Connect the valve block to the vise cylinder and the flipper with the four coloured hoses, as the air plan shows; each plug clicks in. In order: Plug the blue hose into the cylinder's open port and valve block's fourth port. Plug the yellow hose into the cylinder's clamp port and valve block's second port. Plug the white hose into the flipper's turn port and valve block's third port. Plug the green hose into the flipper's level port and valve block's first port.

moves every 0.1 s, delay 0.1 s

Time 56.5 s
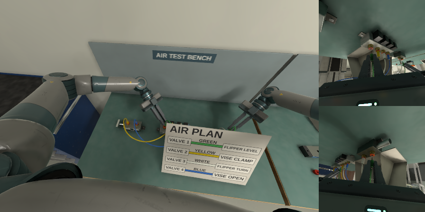C553 R600660326437565457556500417011e650574280 L509660335553564445572500570011e401587337

hold
hold
R499498500 L498499499
hold
hold
hold
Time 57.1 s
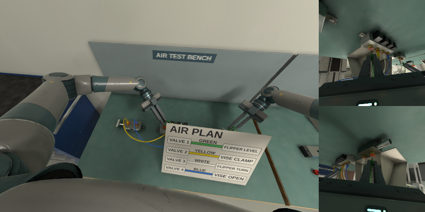C554 R600660326437565457556500417011e650574281 L508660336553564445572500570011e401587337

R498502499 L499502499499500498500
R498505499 L498505499498500496500
R498507499 L498507499
R498508499 L499508500498500498500
R498510499 L500510499
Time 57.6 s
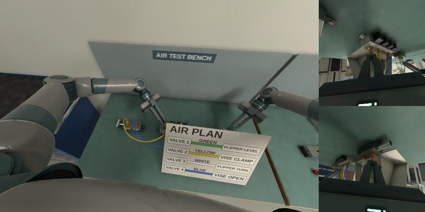C554 R600662326437564457556500417011e649575281 L508662336555561444572499570011e401589335

R499512499 L500513499500500500500
R499514499 L499514499
R499516499 L499516499
R499515499 L499515499
L499514499
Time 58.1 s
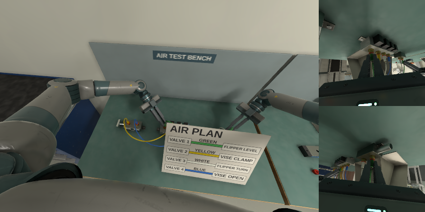C553 R600666327436564457556500417011e648579284 L509666337556560443572499569011e403593336

R499504499 L499504499
R499498499e503493499 L499499499
R499497499 L499497499
hold
hold
